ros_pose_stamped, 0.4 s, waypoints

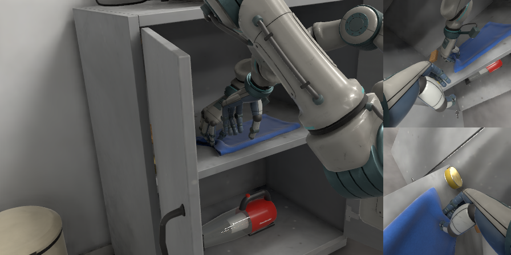R 680 -26 19, 27 0 -96, 3 100 1, 15, tips 14 30 122, 21 60 122, 4 59 123, -12 58 120, -28 60 108. L 495 28 116, 1 0 -100, -100 1 -1, 30, tips 15 -25 122, 21 -70 123, 4 -70 123, -13 -70 119, -28 -72 108. Camera -177 673 492, 76 -54 -36, -60 -80 -7
right_pose: {position: {x: 0.6804, y: -0.0265, z: 0.0192}, orientation: {x: 0.018, y: 0.991, z: 0.003, w: 0.134}}
right_gripper: {position: 0.0152}
right_thumb: {thumb_x: 0.0141, thumb_y: 0.0297, thumb_z: 0.1224}
right_index: {index_x: 0.0206, index_y: 0.0603, index_z: 0.1223}
right_middle: {middle_x: 0.0039, middle_y: 0.0595, middle_z: 0.1229}
right_ring: {ring_x: -0.0124, ring_y: 0.0579, ring_z: 0.1197}
right_little: {little_x: -0.0280, little_y: 0.0601, little_z: 0.1077}
left_pose: {position: {x: 0.4949, y: 0.0280, z: 0.1157}, orientation: {x: -0.704, y: 0.711, z: -0.001, w: 0.004}}
left_gripper: {position: 0.0301}
left_thumb: {thumb_x: 0.0151, thumb_y: -0.0252, thumb_z: 0.1216}
left_index: {index_x: 0.0213, index_y: -0.0705, index_z: 0.1227}
left_middle: {middle_x: 0.0040, middle_y: -0.0701, middle_z: 0.1230}
left_ring: {ring_x: -0.0126, ring_y: -0.0704, ring_z: 0.1195}
left_little: {little_x: -0.0276, little_y: -0.0724, little_z: 0.1079}

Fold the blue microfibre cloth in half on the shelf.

right_pose: {position: {x: 0.6800, y: -0.0261, z: 0.0169}, orientation: {x: 0.017, y: 0.991, z: 0.004, w: 0.132}}
right_gripper: {position: 0.0000}
right_thumb: {thumb_x: 0.0150, thumb_y: 0.0391, thumb_z: 0.1222}
right_index: {index_x: 0.0206, index_y: 0.0613, index_z: 0.1227}
right_middle: {middle_x: 0.0039, middle_y: 0.0510, middle_z: 0.1233}
right_ring: {ring_x: -0.0124, ring_y: 0.0481, ring_z: 0.1198}
right_little: {little_x: -0.0281, little_y: 0.0531, little_z: 0.1066}
left_pose: {position: {x: 0.4950, y: 0.0280, z: 0.1154}, orientation: {x: -0.704, y: 0.711, z: -0.001, w: 0.003}}
left_thumb: {thumb_x: 0.0150, thumb_y: -0.0245, thumb_z: 0.1218}
left_index: {index_x: 0.0213, index_y: -0.0703, index_z: 0.1226}
left_middle: {middle_x: 0.0038, middle_y: -0.0708, middle_z: 0.1231}
left_little: {little_x: -0.0277, little_y: -0.0720, little_z: 0.1082}
